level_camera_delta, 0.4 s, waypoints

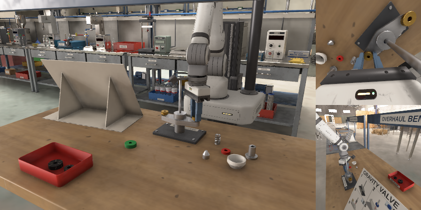R 135 335 877, 0 100 0, -31 0 95, 27. Base. Camera 420, 0 31 95, 100 1 0

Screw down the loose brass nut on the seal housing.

R500501500500567500473 B500500500
